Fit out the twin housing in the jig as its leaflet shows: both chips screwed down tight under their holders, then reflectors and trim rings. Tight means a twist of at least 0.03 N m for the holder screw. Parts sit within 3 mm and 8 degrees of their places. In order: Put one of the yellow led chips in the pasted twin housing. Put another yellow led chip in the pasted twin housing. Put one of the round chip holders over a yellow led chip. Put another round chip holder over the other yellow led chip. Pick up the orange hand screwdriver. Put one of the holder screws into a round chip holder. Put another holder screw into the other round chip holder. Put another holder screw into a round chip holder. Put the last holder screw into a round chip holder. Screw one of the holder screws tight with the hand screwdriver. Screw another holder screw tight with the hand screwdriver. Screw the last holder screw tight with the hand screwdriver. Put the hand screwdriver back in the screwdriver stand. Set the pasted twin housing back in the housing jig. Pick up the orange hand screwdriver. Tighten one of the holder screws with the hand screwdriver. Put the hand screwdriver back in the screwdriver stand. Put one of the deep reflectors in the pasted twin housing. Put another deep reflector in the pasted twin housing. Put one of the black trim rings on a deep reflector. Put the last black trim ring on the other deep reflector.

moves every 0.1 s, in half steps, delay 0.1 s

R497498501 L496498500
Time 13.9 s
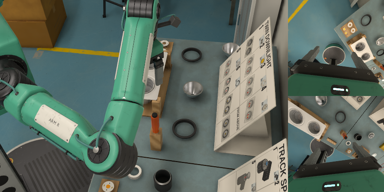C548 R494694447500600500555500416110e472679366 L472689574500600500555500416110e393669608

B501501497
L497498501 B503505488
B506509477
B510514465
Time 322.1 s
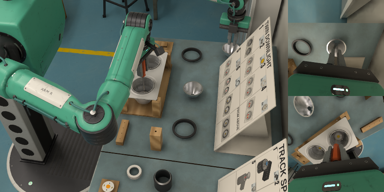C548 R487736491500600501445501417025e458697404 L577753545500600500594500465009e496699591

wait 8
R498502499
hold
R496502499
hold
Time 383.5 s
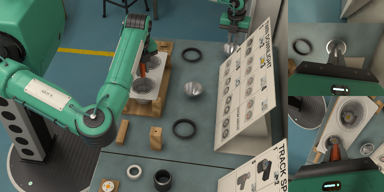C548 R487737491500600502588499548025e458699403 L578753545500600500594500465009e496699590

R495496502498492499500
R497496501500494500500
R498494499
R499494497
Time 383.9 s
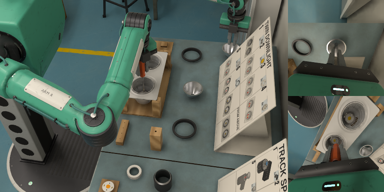C548 R486736491500600502585499552025e458699404 L577753545500600500594500465009e496699590

R498494499
hold
hold
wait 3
Re501490498
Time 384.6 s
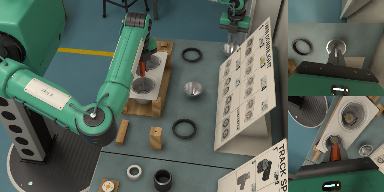C548 R486736491500600502585499552025e458699403 L577753545500600500594500465009e496699590

hold
R498498499500474500500e499476497
R498496499500440500500
R498498499500420500500
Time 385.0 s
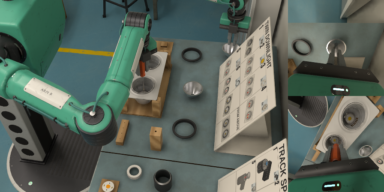C548 R486736491499600502581500558025e458696403 L578753545500600500594500465009e496699590

R498502499500414500500
R499498497501414498500
R496496500499414497500
R497496501498412499500
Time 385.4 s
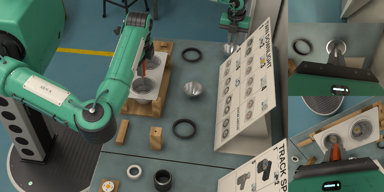C548 R487736491499600501533499594025e458694403 L578753545500600500594500465009e496698590

R497498501498412499500
R498498499500414500500
R498498499500412500500
R498498499500414500500
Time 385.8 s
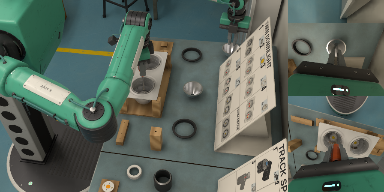C548 R486736491499600500470500595025e459694404 L578753545500600500594500465009e496698590

R497498501500414500500
R496498499501412498500
R498498499501412498500
R500498500500414500500
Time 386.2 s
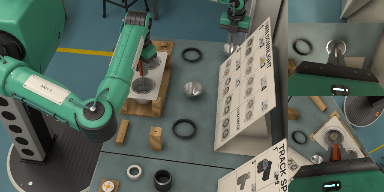C548 R486736491500600499419500558025e459694404 L578753545500600500594500465009e496698590

R498498499500414500500
R497498501498412499500
R497498501498414499500
R498498499500414500500
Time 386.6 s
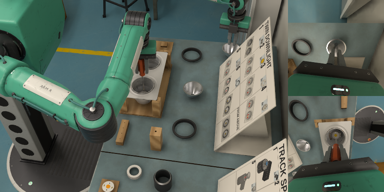C548 R486736491501600499400501498025e459694404 L578753545500600500594500465009e496698590

R498500499500414500500
R499500497500438500500
R498498499500472500500
hold
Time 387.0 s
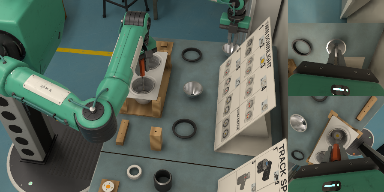C548 R487736491501600499417501444025e458693403 L577753545500600500594500465009e496698590

hold
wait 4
R500498500
hold
hold
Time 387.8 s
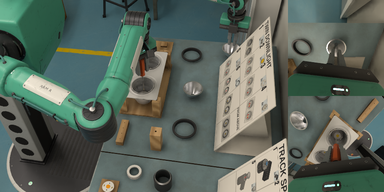C548 R487736491501600499419501442025e458693403 L577753545500600500594500465009e496698590

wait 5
R498500499
R498502499
R498504499
R497504501
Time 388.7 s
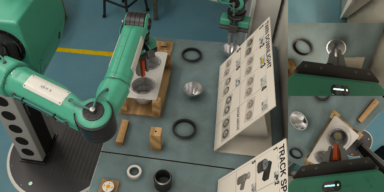C548 R487736491501600499419501442025e458694403 L577753545500600500594500465009e496698590

R497504501
R497504501
R498504499
hold
hold
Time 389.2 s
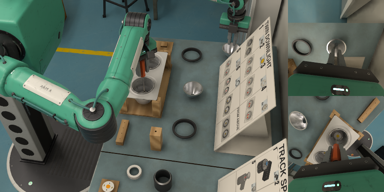C548 R487737491501600499419501442025e458694404 L577753545500600500594500465009e496698590

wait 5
R498506499
R498506499500506500500
R498506499500526500500
R498506499500546500500
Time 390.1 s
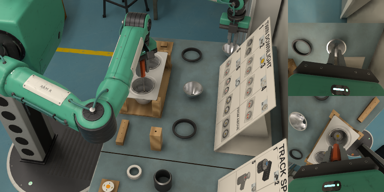C548 R487737491501600499416501445025e458694403 L577753545500600500594500465009e496698590

R497506501500554500500
R497506501500554500500
R497506501500554500500
R497506501500556500500
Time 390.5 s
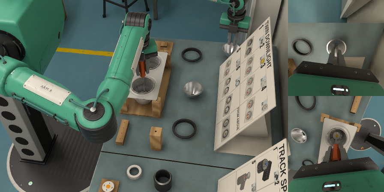C548 R487737491501600499402501480025e459695404 L577753545500600500594500465009e496698590

R499506497502556501500
R498506499502556501500
R497506501500556500500
R498506499500554500500
